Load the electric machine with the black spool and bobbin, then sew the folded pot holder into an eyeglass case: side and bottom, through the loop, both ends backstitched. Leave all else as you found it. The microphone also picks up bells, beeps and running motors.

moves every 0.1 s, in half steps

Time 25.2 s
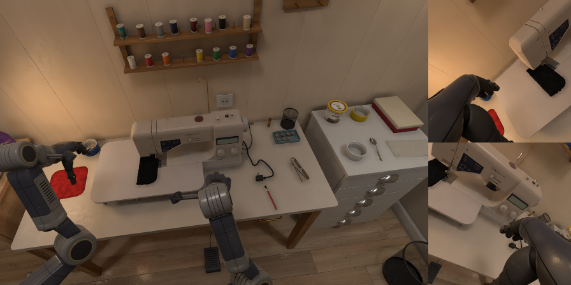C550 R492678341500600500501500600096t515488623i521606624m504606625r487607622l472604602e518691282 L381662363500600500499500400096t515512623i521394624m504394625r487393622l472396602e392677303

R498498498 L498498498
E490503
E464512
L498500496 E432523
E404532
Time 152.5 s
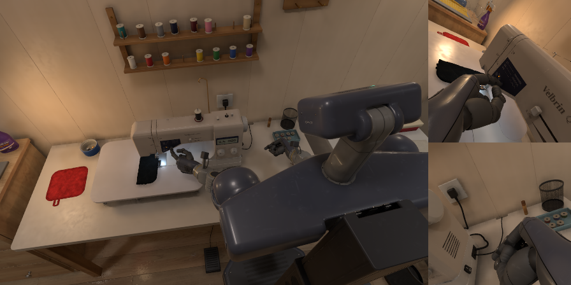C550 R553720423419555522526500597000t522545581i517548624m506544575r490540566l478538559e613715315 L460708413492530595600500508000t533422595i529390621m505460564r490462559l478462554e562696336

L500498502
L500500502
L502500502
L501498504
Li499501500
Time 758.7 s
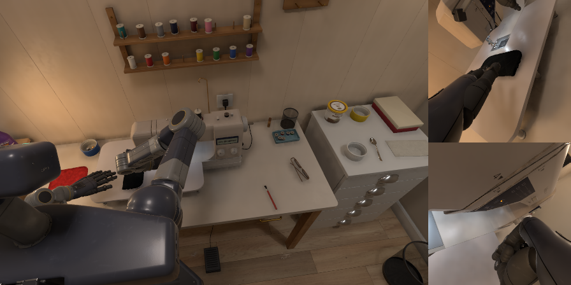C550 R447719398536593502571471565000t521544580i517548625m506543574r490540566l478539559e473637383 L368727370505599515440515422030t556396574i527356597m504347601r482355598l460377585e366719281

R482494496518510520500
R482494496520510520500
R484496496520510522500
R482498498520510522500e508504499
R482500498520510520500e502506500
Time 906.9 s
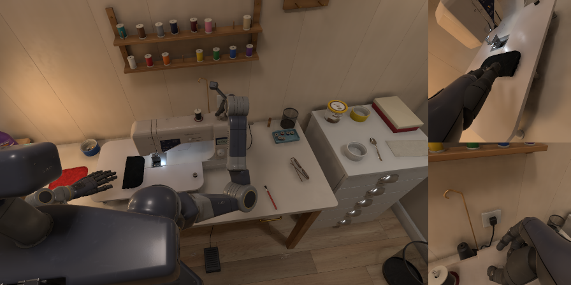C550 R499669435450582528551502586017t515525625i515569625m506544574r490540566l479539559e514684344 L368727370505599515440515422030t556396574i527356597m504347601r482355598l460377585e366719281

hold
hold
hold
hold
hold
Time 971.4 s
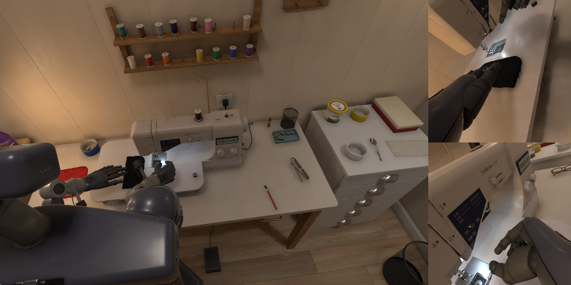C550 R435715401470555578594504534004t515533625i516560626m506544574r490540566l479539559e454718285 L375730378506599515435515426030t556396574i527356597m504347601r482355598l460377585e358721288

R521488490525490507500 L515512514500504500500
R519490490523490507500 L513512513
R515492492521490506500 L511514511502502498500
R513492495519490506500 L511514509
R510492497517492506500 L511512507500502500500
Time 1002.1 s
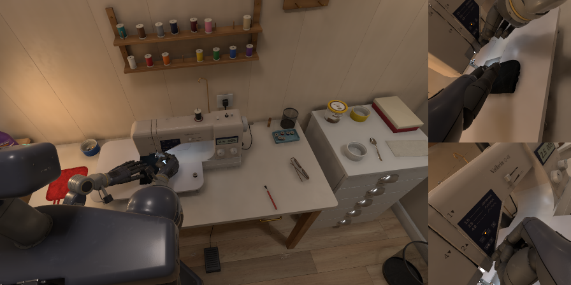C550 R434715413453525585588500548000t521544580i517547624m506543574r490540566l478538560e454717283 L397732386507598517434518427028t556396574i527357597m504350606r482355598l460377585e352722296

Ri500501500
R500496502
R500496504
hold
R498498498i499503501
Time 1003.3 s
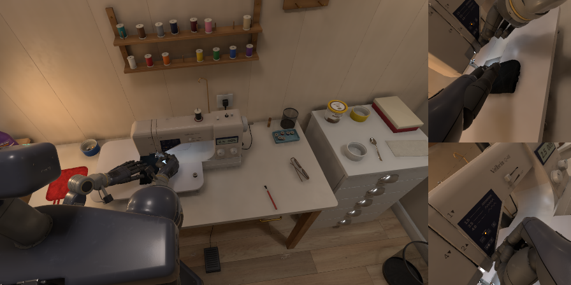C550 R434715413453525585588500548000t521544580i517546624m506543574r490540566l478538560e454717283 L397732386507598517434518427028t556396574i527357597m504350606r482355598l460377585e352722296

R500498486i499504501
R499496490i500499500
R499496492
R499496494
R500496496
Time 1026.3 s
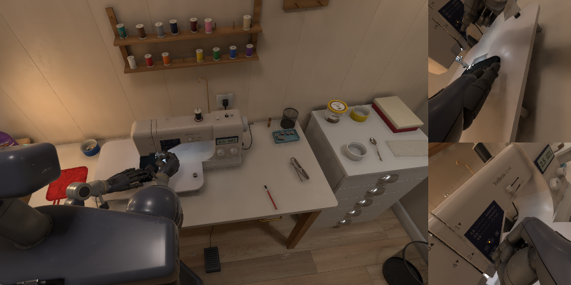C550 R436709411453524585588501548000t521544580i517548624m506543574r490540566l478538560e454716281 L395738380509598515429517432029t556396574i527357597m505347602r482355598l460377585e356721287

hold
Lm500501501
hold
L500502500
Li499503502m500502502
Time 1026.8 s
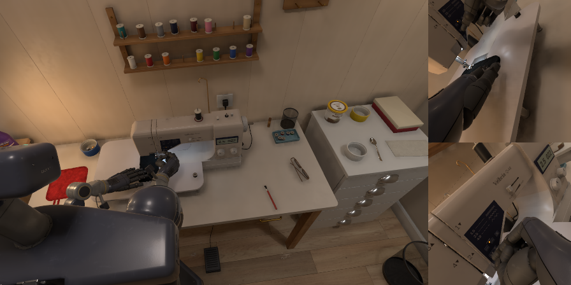C550 R436709411453524585588501548000t521544580i517548624m506543574r490540566l478538560e454716281 L395738380509598515429517432030t556396574i527357597m504346602r482355598l460377585e356721287

L500502502
hold
L498504500m500501501
L498504500
hold
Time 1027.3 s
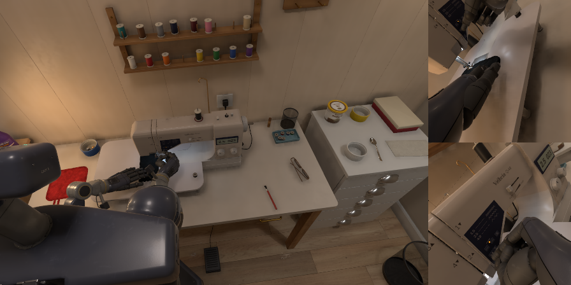C550 R436709411453524585588501548000t521544580i517548624m506543574r490540566l478538560e454716281 L395738381509598515429517432029t556396574i526357597m504347602r482355598l460377585e356721288

Li500502503
hold
Li500501502m500501501
L500502500
L500502502
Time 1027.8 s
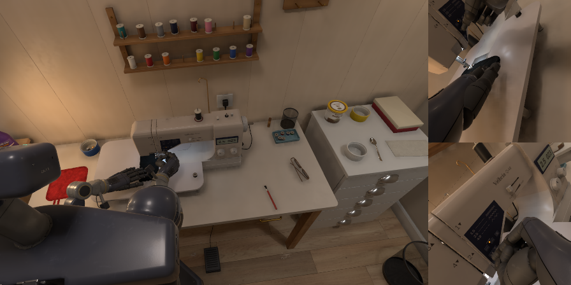C550 R436709411453524585588501548000t521544580i517548624m506543574r490540566l478538560e454716281 L395738381509598515429517432029t556396574i527357597m504347602r482355598l460377585e356721288

hold
hold
hold
L500504502
hold
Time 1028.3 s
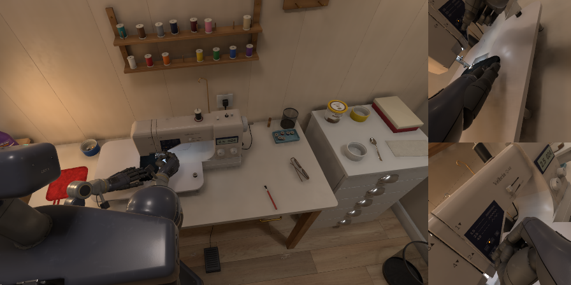C550 R436709411453524585588501548000t521544580i517548624m506543574r490540566l478538560e454716281 L395738382509598515429517432029t556396574i527357597m504347602r482355598l460377585e355721289

hold
L498502500
L498502502
hold
hold
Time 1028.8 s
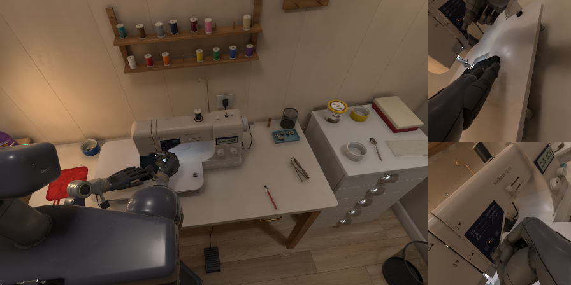C550 R436709411453524585588501548000t521544580i517548624m506543574r490540566l478538560e454716281 L395738382509598515429517432030t556396574i527357597m504347602r482355598l460377585e355722290

L500502500500498502500
L500502502
hold
hold
L500502500
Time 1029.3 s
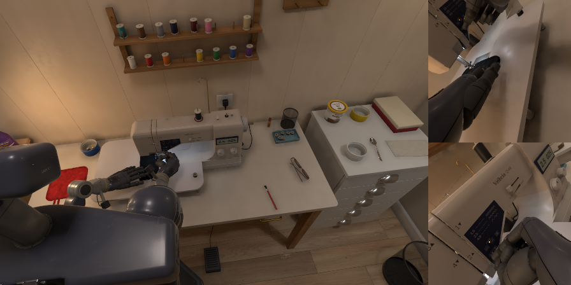C550 R436709411453524585588501548000t521544580i517548624m506543574r490540566l478538560e454716281 L395738383508598516429517431029t556396574i527357597m504347602r482355598l460377585e355722290

hold
hold
hold
L498502500
hold
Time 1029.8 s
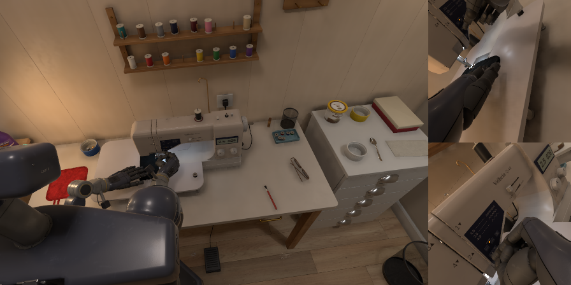C550 R436709411453524585588501548000t521544580i517548624m506543574r490540566l478538560e454716281 L395738383508598516429517431029t556396574i527357597m504347602r482355598l460377585e355722290

L500502500
L500502500
hold
L500502500
L500502502
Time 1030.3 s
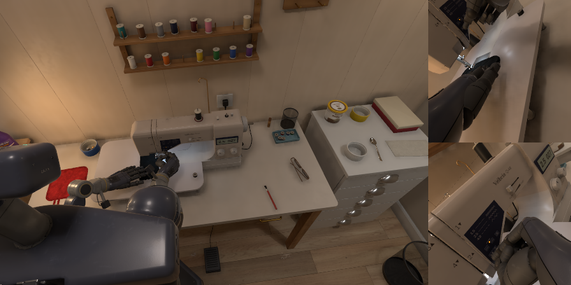C550 R436709411453524585588501548000t521544580i517548624m506543574r490540566l478538560e454716281 L395738383508598516429517431029t556396574i527357597m504347602r482355598l460377585e355722290

hold
hold
L500502500
hold
L500504502
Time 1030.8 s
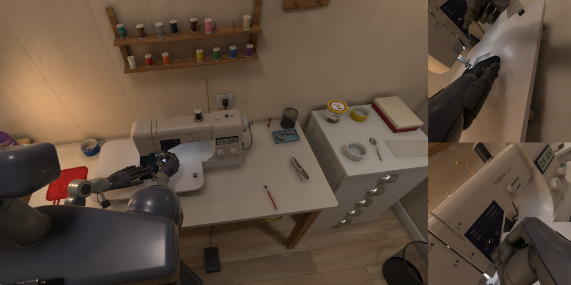C550 R436709411453524585588501548000t521544580i517548624m506543574r490540566l478538560e454716281 L395738384509598516429517431029t556396574i527357597m504347602r482355598l460377585e354722291

hold
hold
hold
L498502500
hold
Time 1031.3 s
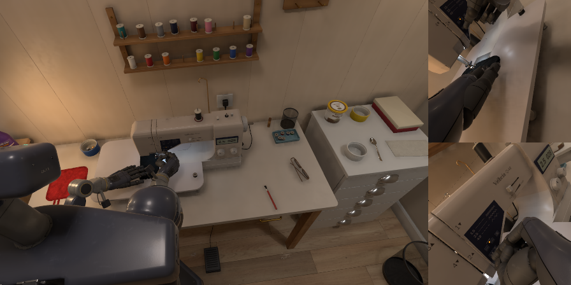C550 R436709411453524585588501548000t521544580i517548624m506543574r490540566l478538560e454716281 L395738384509598516429517431030t556396574i527356597m504347602r482355598l460377585e354722291

hold
L500502500
hold
L500502500i499502502m499501502
L500502502
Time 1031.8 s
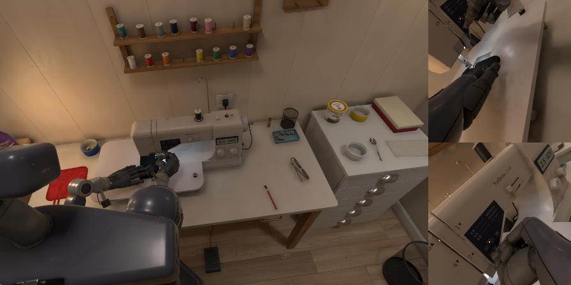C550 R436709411453524585588501548000t521544580i517548624m506543574r490540566l478538560e454716281 L395738384508598516429517431030t556396574i527357597m504346602r482355598l460377585e354722291

hold
hold
L500504500
L500504502m500501500
L500502502
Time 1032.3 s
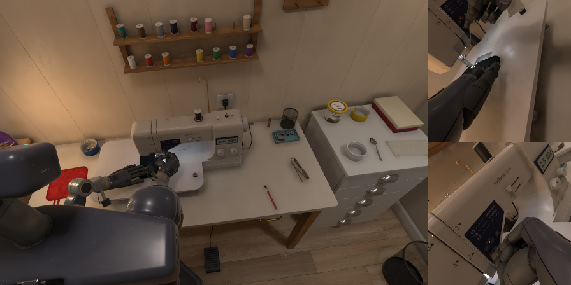C550 R436709411453524585588501548000t521544580i517548624m506543574r490540566l478538560e454716281 L395738385509598516429517431030t556396574i526357597m504346602r482355598l460377585e354722292

Lm501501500
hold
L500502500i500501502
hold
hold
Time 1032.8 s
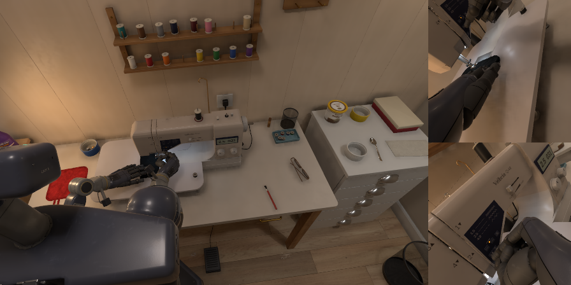C550 R436709411453524585588501548000t521544580i517548624m506543574r490540566l478538560e454716281 L395739386508598516429517431030t556396574i526356597m505346601r482355598l460377585e353722293

L500502500
Li500502502
L500502500
L500502502m500501502
hold
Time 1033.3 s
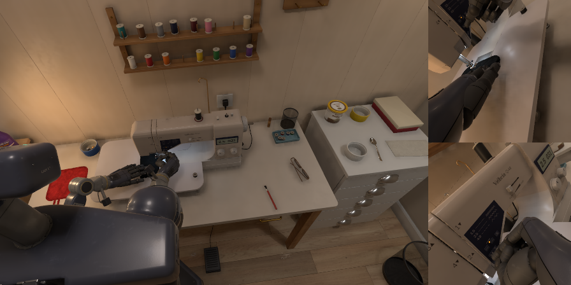C550 R436709411453524585588501548000t521544580i517548624m506543574r490540566l478538560e454716281 L395739386508598516429517431030t556396574i527356596m505346601r482355598l460377585e353722293

hold
Li500502502
hold
R499498506 L500502500i500503502
R499498510 Lm500502502
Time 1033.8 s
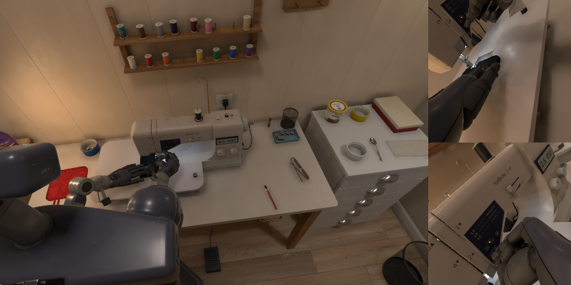C550 R436709412453524585588501548000t521544580i517548624m506543574r490540566l478538560e454716282 L395738386508598516430517431030t556396574i527357597m505346602r482355598l460377585e353722293

R499500506i499503501 L500502502i499502503
Ri499504502 Li499502503m499502501
R498500496 L500504500
R499500490i499503501 Li499502502
R504500486i500501500 Lm500501501
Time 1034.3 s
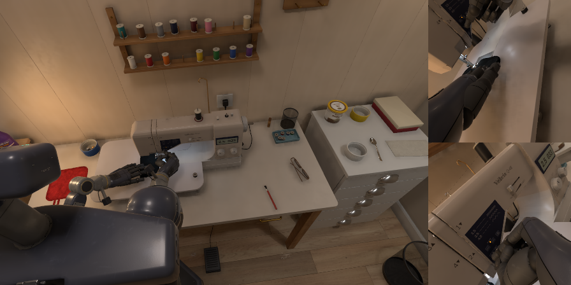C550 R435709411453524585588501548000t521544580i517548624m506543574r490540566l478538560e454716282 L395738387509598516429517431029t556396574i527357597m504347602r482355598l460377585e353722294

R503500488 Lm500501502
R501500492i500498500
Ri500500501 Li499501502m500501502
hold
Lm500501501
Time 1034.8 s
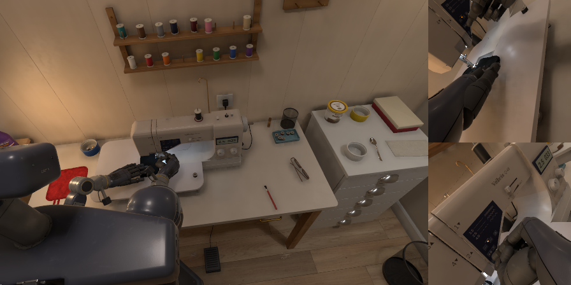C550 R436709410453524585588501548000t521544580i517548625m506543574r490540566l478538560e453715280 L395738387509598516429517431030t556396574i526356597m504347602r482355598l460377585e353722294

Li500502502
R500498500i500501500 Li500501501
R499500506 Li500502502
R499500510
R499500510i499502501
R499500508i499502501
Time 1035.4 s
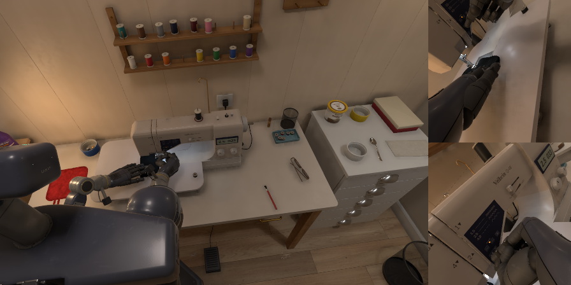C550 R436709412453524585588501548000t521544580i518546624m506543574r490540566l478538560e454716282 L395739387509598516430517431030t556396574i526356597m504347602r482355598l460377585e353722294

R500500504
R498500500i499503501 L500502500m501501502
R499500492
R499500488i499504501 L500504502i500502502
R501498492
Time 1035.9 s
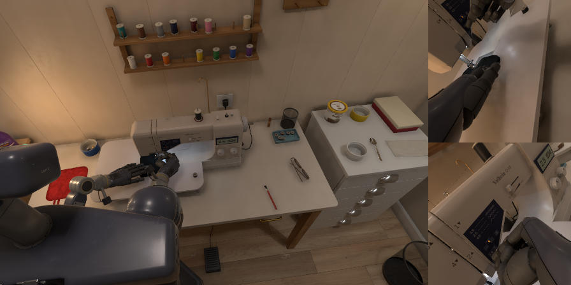C550 R436710411453524585588501548000t521544580i517548624m506543574r490540566l478538560e454716281 L395738387509598516430517431030t556396574i527356597m505346602r482355598l460377585e353722294

Ri500501500 Lm500501501
L498502500m500501500
Ri500502501
Ri500502501 Lm500501501
hold
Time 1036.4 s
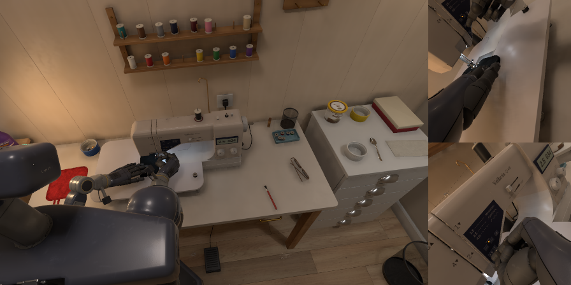C550 R436709411453524585588501548000t521544580i518547624m506543574r490540566l478538560e454716281 L395738387509598516429517431030t556396574i527357597m505346601r482355598l460377585e352722295

L500502500
hold
L500502500
L498502502
Li499502502
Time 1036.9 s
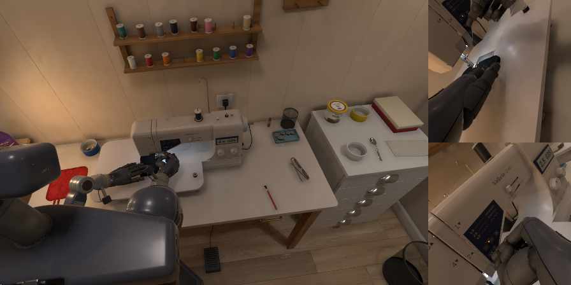C550 R436709411453524585588501548000t521544580i518548625m506543574r490540566l478538560e454716281 L395738388509598516429517431030t556396574i527357597m505346602r482355598l460377585e352722295

L498502502m500502502
L500502502498500502500
hold
L498502500i499502502
Lm499501501
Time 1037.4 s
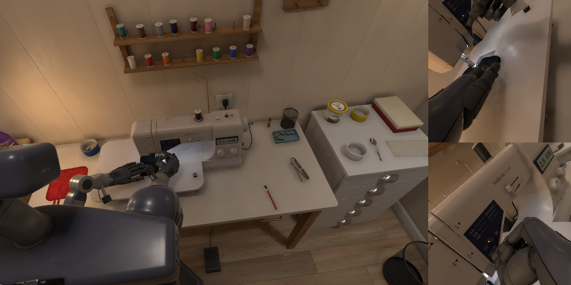C550 R436709411453524585588501548000t521544580i518548625m506543574r490540566l478538560e454716281 L395738389509598516429517431029t556396574i527357597m505347602r482355598l460377585e352722296

hold
L500504500
Li499501502
L500504500498502502500
L498502502
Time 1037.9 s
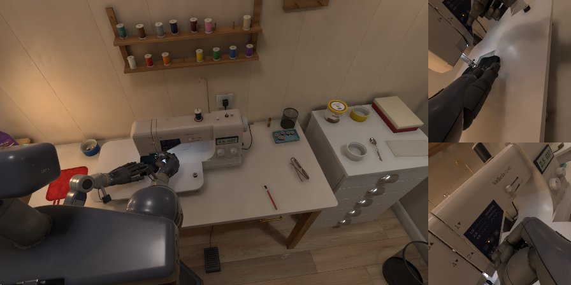C550 R436709411453524585588501548000t521544580i518548625m506543574r490540566l478538560e454716281 L395739389509598516429517432030t556396574i526356597m504347602r482355598l460377585e352722297

hold
hold
L500502500i500502502m501501502
L500502502
hold
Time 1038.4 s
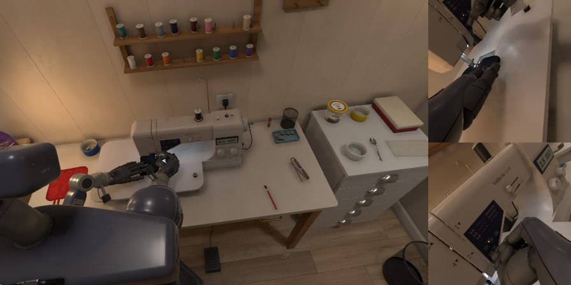C550 R436709411453524585588501548000t521544580i518548625m506543574r490540566l478538560e454716281 L394738389509598515429517432030t556396574i527357597m504346602r482355598l460377585e351722298

hold
L500504500
hold
L498504502
hold
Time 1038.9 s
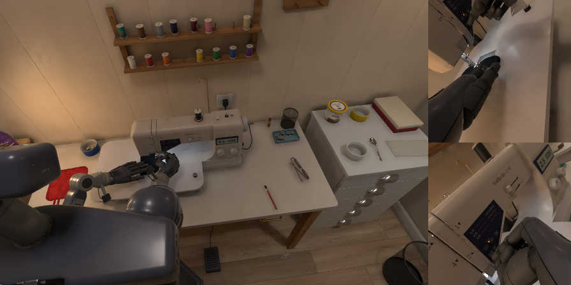C550 R436709411453524585588501548000t521544580i518548625m506543574r490540566l478538560e454716281 L394739390509598516429517432030t556396574i527356597m505346602r482355598l460377585e351722298

L498502502
Lm500502501
hold
L500502500
hold
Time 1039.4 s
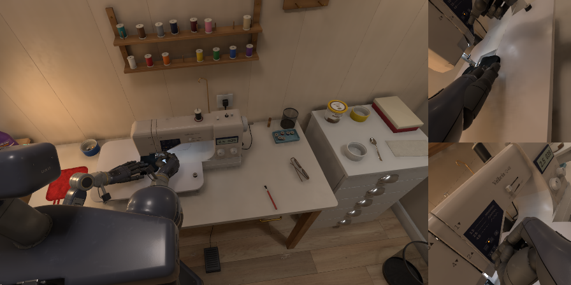C550 R436709411453524585588501548000t521544580i518548625m506543574r490540566l478538560e454716281 L394738391509598515429517432029t556396574i527356597m505347601r482355598l460377585e351722298

L498502500
Lm499501502
L498502502
hold
L500504500
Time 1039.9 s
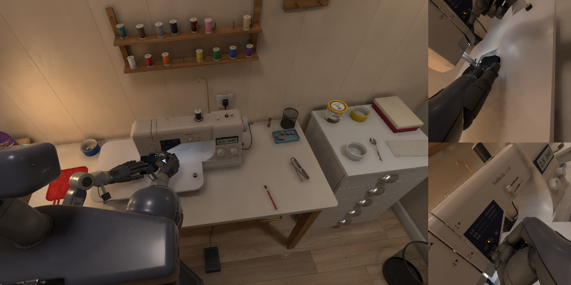C550 R436709411453524585588501548000t521544580i518548625m506543574r490540566l478538560e454716281 L394738391509598515428517432030t556396574i527357597m504346602r482355598l460377585e350722299

hold
hold
Lm500502502
hold
L500502498498502504500
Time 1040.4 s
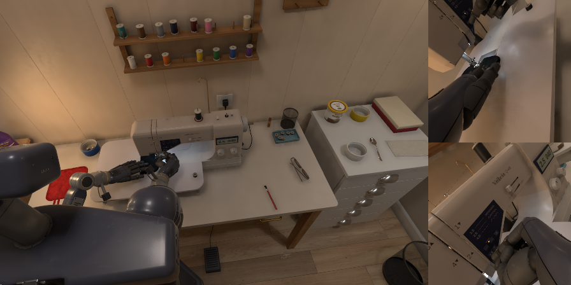C550 R436709411453524585588501548000t521544580i518548625m506543574r490540566l478538560e454716281 L394738391509598516429517432030t556396574i527356597m504347602r482355598l460377585e351722299

hold
L500502500498500502500
hold
L500502500
hold
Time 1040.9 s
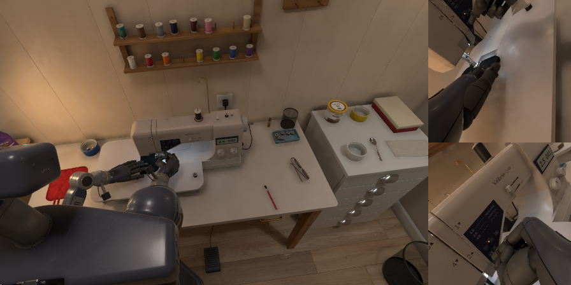C550 R436709411453524585588501548000t521544580i518548625m506543574r490540566l478538560e454716281 L394738391509598515428517433029t556396574i527357597m504347602r482355598l460377585e350722300

L500502502
hold
L498502500m501501502
L498502500
hold
